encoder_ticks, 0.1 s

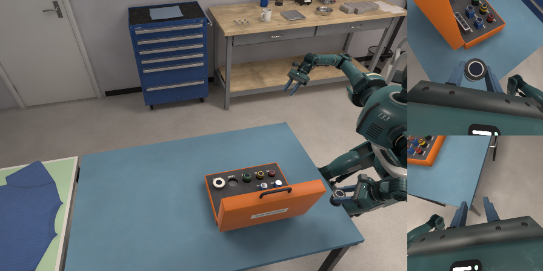R joints 124 97 -105 126 -79 62 -5, 412 -324 972, 58 41 -71, 58 -82 0, 36. L joints 102 105 -88 128 -75 59 -13, 386 352 950, 58 -40 -71, -57 -82 0, 44. Torso joints 267. Base. Camera 908 944 1857, -1 -73 -69, -100 3 -3
3457,3154,854,3486,1152,2758,1997,36,3208,3246,1048,3507,1198,2714,1900,44,267,0,0,2048

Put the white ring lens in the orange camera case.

3457,3153,853,3486,1152,2757,1996,36,3208,3246,1048,3506,1198,2714,1900,37,267,9,-32,2049
